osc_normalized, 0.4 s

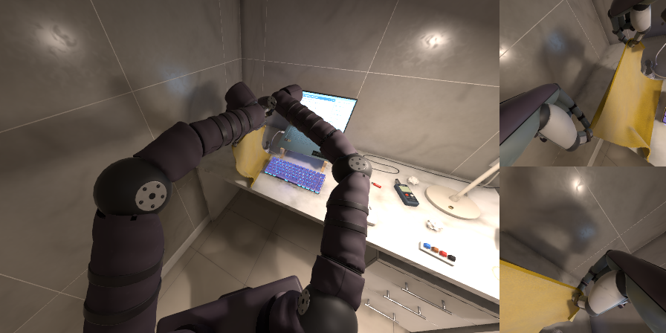R 837 -287 262, 40 1 -92, 80 50 35, 0, tips 17 35 140, 15 50 141, 7 38 65, -9 36 57, -23 36 52. L 655 -114 261, 0 0 -100, -97 -25 0, 0, tips 14 -32 140, 15 -47 141, 7 -38 66, -9 -36 57, -23 -35 52. Camera 54 -23 668, 72 -19 -67, -26 -97 0

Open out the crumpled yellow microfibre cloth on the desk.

[0.249, 0.258, -0.364, 0.017, -0.146, -0.061, 1.00, 0.000, 0.000, 0.000, 0.000, 0.000, 0.000, 0.000, 0.000, 0.000, 0.000, 0.000, 0.000, 0.000, 0.000, 0.000, 0.266, 0.271, -0.366, -0.002, -0.008, 0.060, 1.00, 0.000, 0.000, 0.000, 0.000, 0.000, 0.000, 0.000, 0.000, 0.000, 0.000, 0.000, 0.000, 0.000, 0.000, 0.000]
